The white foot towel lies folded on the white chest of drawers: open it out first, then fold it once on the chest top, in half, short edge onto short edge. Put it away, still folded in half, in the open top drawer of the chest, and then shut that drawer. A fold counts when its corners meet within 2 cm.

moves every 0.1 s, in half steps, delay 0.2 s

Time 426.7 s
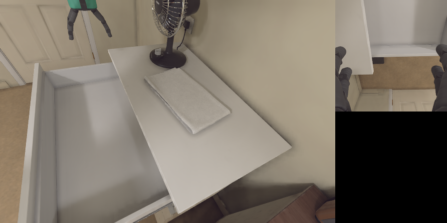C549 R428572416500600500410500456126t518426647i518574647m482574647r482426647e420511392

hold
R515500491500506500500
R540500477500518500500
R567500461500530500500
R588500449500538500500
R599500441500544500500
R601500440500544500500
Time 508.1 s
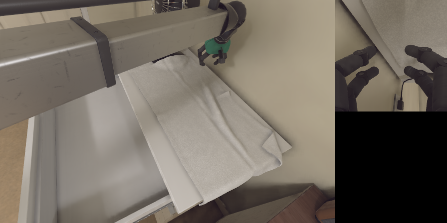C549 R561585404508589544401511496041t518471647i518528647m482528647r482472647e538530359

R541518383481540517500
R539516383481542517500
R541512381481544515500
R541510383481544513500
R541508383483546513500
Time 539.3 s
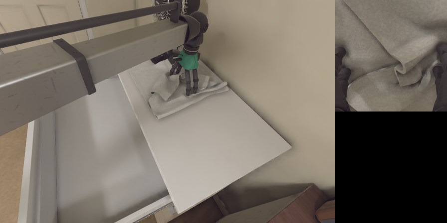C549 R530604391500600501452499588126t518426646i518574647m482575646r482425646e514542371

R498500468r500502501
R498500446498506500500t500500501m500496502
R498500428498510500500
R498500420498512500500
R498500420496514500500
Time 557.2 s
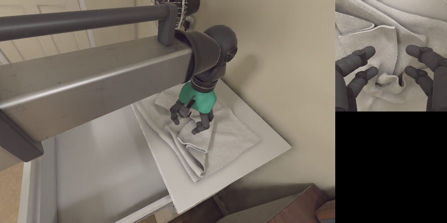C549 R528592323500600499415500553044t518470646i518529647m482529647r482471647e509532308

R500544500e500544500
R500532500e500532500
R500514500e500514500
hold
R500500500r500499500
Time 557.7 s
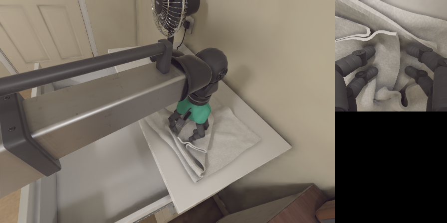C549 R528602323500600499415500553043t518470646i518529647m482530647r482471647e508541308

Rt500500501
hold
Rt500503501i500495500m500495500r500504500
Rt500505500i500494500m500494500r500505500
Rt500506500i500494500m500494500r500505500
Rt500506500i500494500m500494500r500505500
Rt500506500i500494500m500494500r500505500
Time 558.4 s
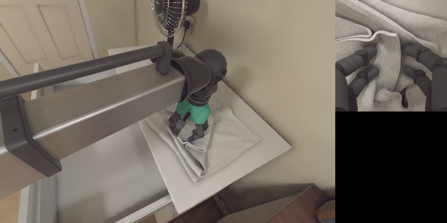C549 R528602323500600499415501553034t518474647i518524647m482524647r482474647e508541308

Rt500506500i500494500m500494500r500505500
Rt500506500i500494500m500494500r500505500
Rt500506500i500494500m500494500r500506500
Rt500506500i500493500m500494500r500506500
Rt500506499i500493499m500494499r500506499
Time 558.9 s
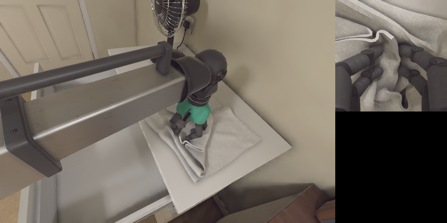C549 R528602323500600499415500553017t518483647i518516647m482516647r482480647e508541308

Rt500506499i500493499m500493499r500506499
Rt500506500i500494500m500494500r500506500
Rt500505500i500495500m500495500
Rt500505500i500494500m500495500r500505500
Rt500507499i500492499m500494499r500507499
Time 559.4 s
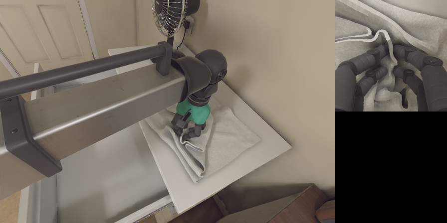C549 R528602323500600499415500553003t518490648i518509648m482508647r482487647e509541308

Rt500503499i500494499m500493500r500507499
Ri500496498m500493499r500508499
Rt500508497i500490496m500493497r500508497
Rt500512495i500485493m500489493r500514493
R500500500t500515494i500480491m500484491r500518491
R500490500e500490500
R500474500e500474500
R500460500e500462500
R500454500e500456500
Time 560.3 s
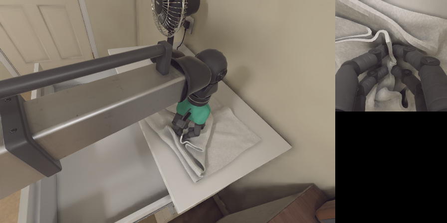C549 R528601323500600499415500553001t518491648i518508648m482506647r482488648e508538308

R500458500e500458500
R500472500e500472500
hold
R500500500
hold
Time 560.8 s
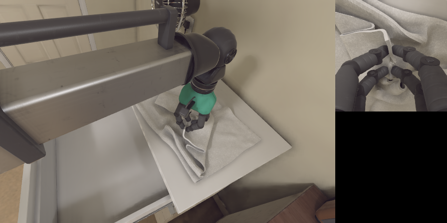C549 R528591323500600500415500553001t518491648i518508648m482506647r482488648e508530308

hold
hold
hold
hold
hold
hold
hold
hold
hold
hold
hold
hold
hold
hold
hold
hold
hold
hold
hold
hold
hold
hold
hold
hold
hold
hold
hold
hold
hold
hold
hold
Rt500513494
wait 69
R500496500
R500484500e500484500
R500468500e500468500
R500458500e500460500
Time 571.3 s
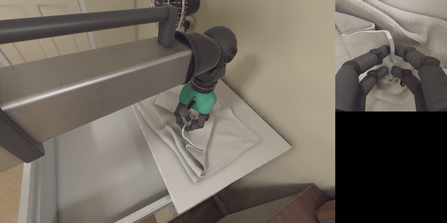C549 R528591323500600499415500553000t518492648i518509649m482506647r482488648e508528308

R500456500e500458500
R500464500e500464500
R500480500e500480500
R500494500
hold
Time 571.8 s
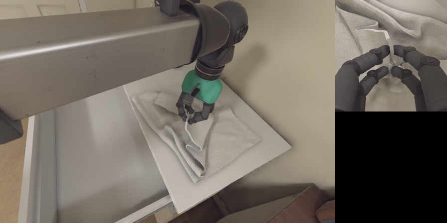C549 R528580323500600499415500553000t518492648i518509649m482506647r482488648e508519308

hold
hold
hold
R519498493500490500500
R539498489500478500500
R557500486500466500500
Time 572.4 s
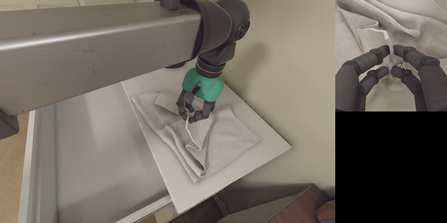C549 R529580323500600499414500552000t518492648i518509649m482506647r482488648e510519307

R569502485500458500500
R577500488500454500500
R579500492500454500500
R578500500500454500500
R578502504500454500500
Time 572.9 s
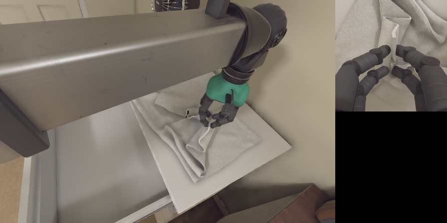C549 R547580319500600500402500518000t519492648i518509649m482506647r482488648e528519305

R578502506500456500500
R577500510500456498500
R577498514500458498500
R575498516500462500500
R555500516498474500500
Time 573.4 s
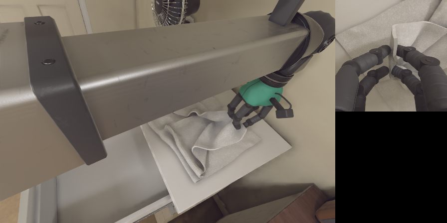C549 R569580321500600500403500475000t519493648i518509649m482506647r482489648e549519309

R523500510
R504500504
hold
hold
hold
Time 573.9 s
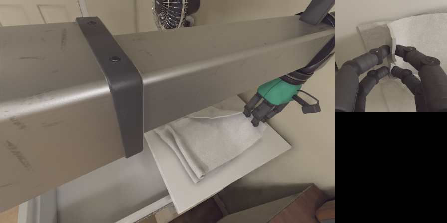C549 R578580324500600499408500460000t519493648i518509649m482506647r482489648e557519312

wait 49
R500508500e500508498
R500522500e500522498
R500538500e500536498
R500550500e500542498
R500556500e500544498
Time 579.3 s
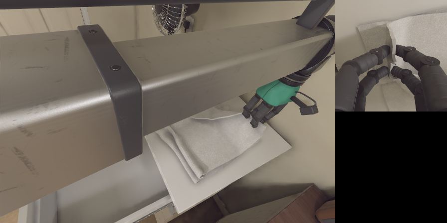C549 R578583324500600499408500460000t519493648i518509649m482506647r482489648e556523312

R500556500e500544498
R500556500e500542498
R500554500e500542498
R500548500e500542498
R500534500e500534500
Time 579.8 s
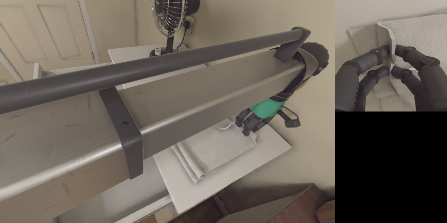C549 R578596324500600499408500460000t519493648i518509649m482506647r482489648e556536312

hold
hold
hold
hold
R511500509
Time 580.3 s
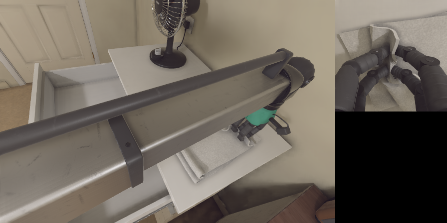C549 R578601324500600499408500460000t519493648i518509649m482506647r482489648e556540312

R523500518502500500500
R526502522
R523500518
R513500511
R506500504
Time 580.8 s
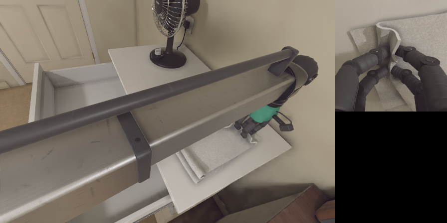C549 R583602328500600499408500460000t519493648i518509649m482506647r482489648e562540315

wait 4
Rt500509496i500483492m500488494r500514494
Rt500497498i500498496m500502498r500501497
Rt500482499i500515498m500518499r500487499
Rt500478499i500521498m500523499r500482499
Rt500481500i500521500m500522500r500482500
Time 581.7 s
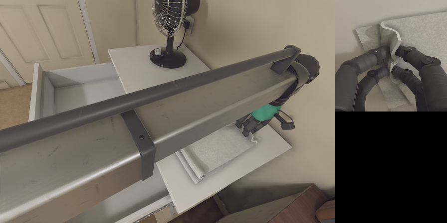C549 R584602328500600500408500460007t519487646i518510647m482510646r482487646e562540316

Rt500492500i500511500m500511500r500490500
Rr500496500
hold
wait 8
R500492500e498492498
R500478500e498478498
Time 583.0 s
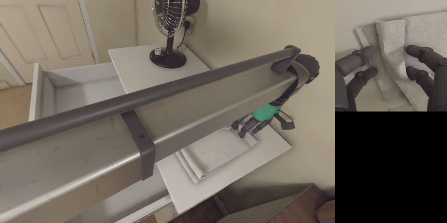C549 R584602328500600500408500460044t519470647i518530647m482530646r482470646e562540316

R500462500e498464498
R500448500e498458498
R500444500e498456498
R500444500e498458498
R500444500e498458498
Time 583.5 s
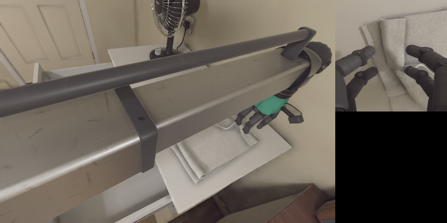C549 R584592328500600500408500460044t519470647i518530647m482530646r482470646e562530316

R500444500e498458498
R500444500e498458498
R500448500e498458498
R500460500e498460498
R500478500e498478498
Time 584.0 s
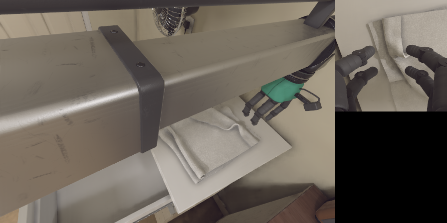C549 R584579328500600500408500460044t519470647i518530647m482530646r482470646e562518316

hold
hold
R477500508500520500500
R451500516500544500500
R428500524500568500500
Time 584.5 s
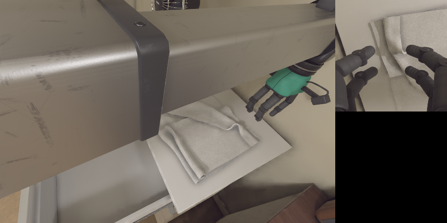C549 R582577329500600500406500466044t519470647i518530647m482530646r482470646e560515316

R413500529500584500500
R405500533500590500500
R405500533500592500500
R407500531500590500500
R407500531500590500500
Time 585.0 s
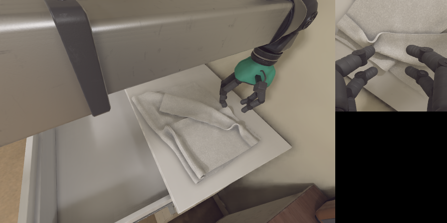C549 R558577337500600500409500542044t519470647i518530647m482530646r482470646e538515323

R407500533502592500500
R407500533502592500500
R407500531500590500500
R405500533500592500500
R407500533500592500500
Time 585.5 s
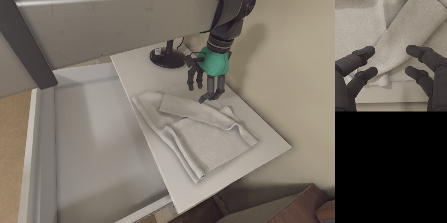C549 R532577346501600500474500596044t519470647i518530647m482530646r482470646e513515329

R411500531502588500500
R428500524502570502500
R451500514500548502500
R477500508500524500500
hold
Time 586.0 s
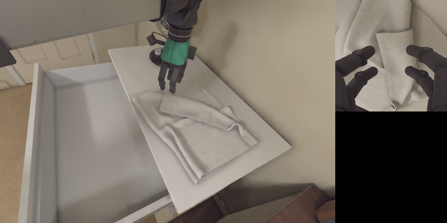C549 R511577353500600500543500590044t519470647i518530647m482530646r482470646e493515335

R500500500
R500500500500500502500
hold
R502500498500498500500
R509500489500488500500
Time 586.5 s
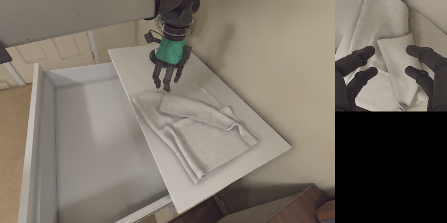C549 R510577353500600500546500589044t519470647i518530647m482530646r482470646e493515335

R516500477500476500500
R520500471500472500500
R518500473500472500500
R511500485500482500500
hold
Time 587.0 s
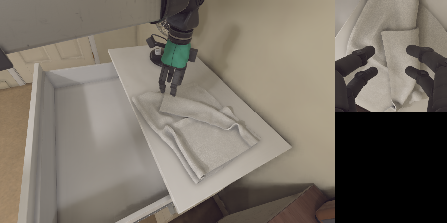C549 R514577348500600500527500596044t519470647i518530647m482530646r482470646e496515330

R500500500
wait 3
R500504500
R500514500e500514500
R500530500e500530500
R500544500e500540500
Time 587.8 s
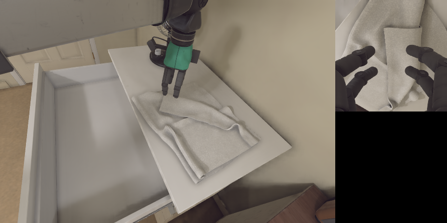C549 R514577347500600500525500597044t519470647i518530647m482530646r482470646e497516329

R500554500e500544500
R500558500e500544500
R500556500e500542500
R500556500e500542500
R500554500e500542500
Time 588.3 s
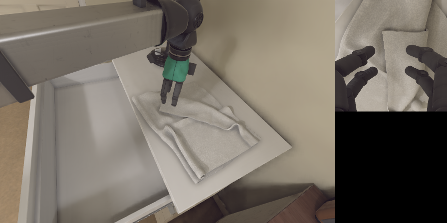C549 R514589347500600500525500597044t519470647i518530647m482530646r482470646e496529329

R500556500e500542500
R500550500e500542500
R500538500e500538500
R500520500e500520500
hold
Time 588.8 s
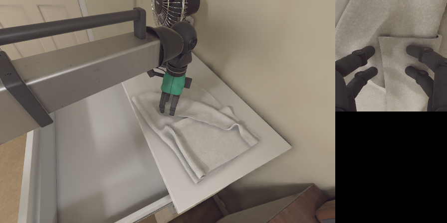C549 R514601347500600500525500597045t519470647i518530647m482530646r482470646e496541329

Rm500500501
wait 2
Rt500505500i500496500m500495500r500505500
hold
Rt500505500i500496500m500495500
Rt500505500i500496500m500495500r500504500
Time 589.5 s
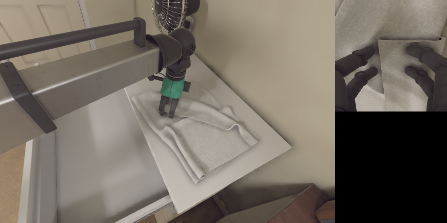C549 R514602347500600500525499597041t519472647i518529646m482528647r482472646e497541329

Rt500505500m500495500r500504500
Rt500505500i500496501m500495500r500504500
Rt500505500m500495500r500504500
Rt500505500i500496500m500495500r500504500
Rt500505500i500495500m500494500r500504500
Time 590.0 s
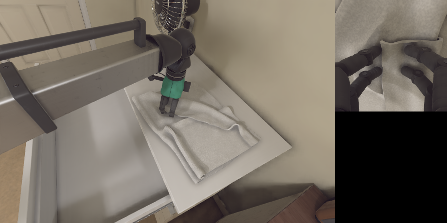C549 R514602347500600501525499597030t519480647i518526646m482522647r482478646e497541329

Rt500505500m500494500r500504500
Rt500505500i500496500m500494500r500504500
Rt500505500i500496500m500494499r500504500
Rt500505500i500496500m500494499r500504500
Rt500505500m500494499r500504500
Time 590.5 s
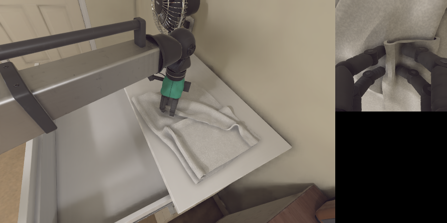C549 R514602347500600500525499597019t519488647i518523646m482514647r482484646e497541329

Rt500505500i500496501m500495500r500504500
Rt500505500m500495500r500505500
Rt500505500i500496501m500494500r500506500
Rt500505500i500495500m500493499r500506500
Ri500494500m500494499r500508499
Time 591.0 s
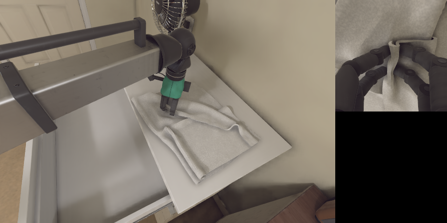C549 R514602347500600500525500597008t519495647i518519647m482511648r482487647e497541329

Ri500499500m500497499r500508499
Rm500497498r500509498
R500496498t500505498i500493498m500489496r500508497
R500482500t500508496i500488496m500483493r500512494e498480500
R500464500t500511494i500483494m500479490r500516491e498466502
R500454500r500516492e498456500
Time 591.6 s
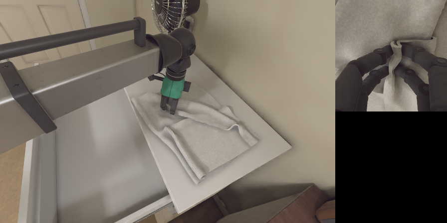C549 R514602347500600500525500597004t519499647i518519647m482511649r482492648e497539329

R500456500i500485495m500480491e500456500
R500466500e500466500
R500482500m500481491e498482500
hold
R500502500
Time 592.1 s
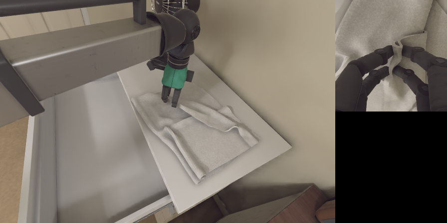C549 R514591347500600500525500597002t519500647i518518646m482510648r482492647e497530329

hold
hold
Rt500497499i500503500
hold
Rt500497499
Rt500497499i500504500
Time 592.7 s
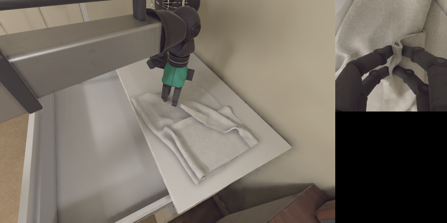C549 R514591347500600500525500597006t519497646i518519646m482510648r482492647e496530329

Rt500497499i500504500
Rt500497499i500504500
Rt500496500i500504500
Rt500495500i500505500
Rt500494501i500505500
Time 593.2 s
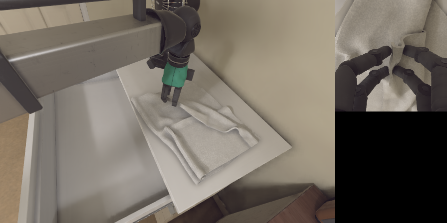C549 R514591347500600500525500597016t519492645i518525647m482510648r482492647e496530329

Rt500494501i500505500
Rt500493501i500505500
Rt500494501i500505500
Rt500494501i500505500
Rt500493501i500505500
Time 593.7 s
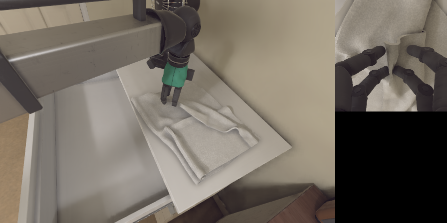C549 R514591347500600500525500597034t519483646i518532647m482510648r482492647e496530329

Rt500494500i500504500
Rt500494500
Rt500494500
Rt500493500
Rt500493500
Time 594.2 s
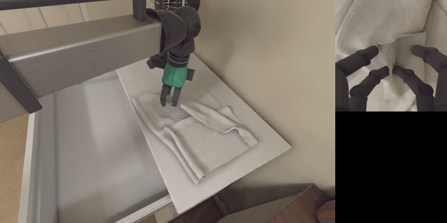C549 R514591347500600500525500597048t519473647i518537647m482510648r482492647e496530329

Rt500493500
R500494500t500494500
R500480500e500480500
R500466500e500466500
R500456500e500460500
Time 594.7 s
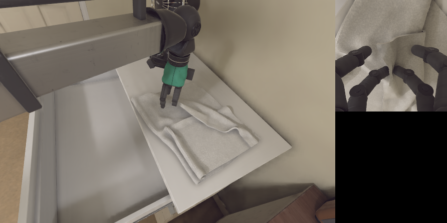C549 R514589347500600500525500597058t519463647i518537647m482510648r482492647e496528329

R500456500e500456500
R500466500e500466500
hold
hold
R500502500
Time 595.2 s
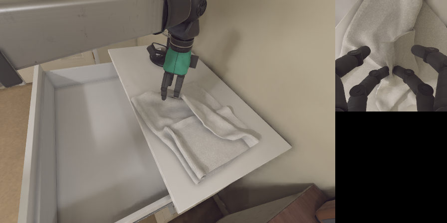C549 R514580347500600500525500597059t519463647i518537647m482510648r482492647e497519329

hold
hold
R509500519500510500500
R517498539500520500500
R528500558500528500500
R535500569500534500500
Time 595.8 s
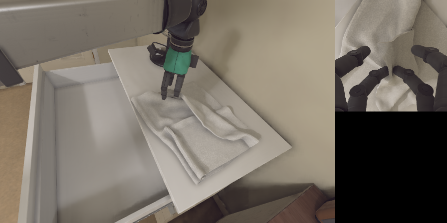C549 R516580350500600500530500595059t519463647i518537647m482510648r482492647e499519333

R540500573500538500500
R545500572500540500500
R549500568500540498500
R551500564502538498500
R553500562502538500500
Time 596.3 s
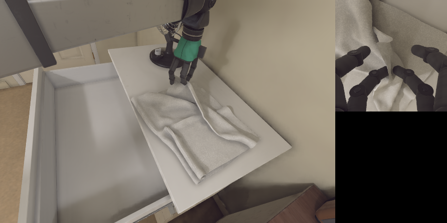C549 R526580369500600499561501580059t519463647i518537647m482510648r482492647e510519353

R554500558500538500500
R545500546500530500500
R530500530500518500500
R515498513500508498500
hold
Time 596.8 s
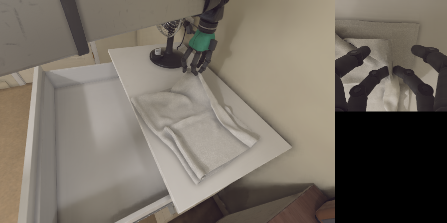C549 R540580384500600499583500556059t519463647i518537647m482510648r482492647e523519367

R500500500
R500500500502500500500
hold
hold
hold
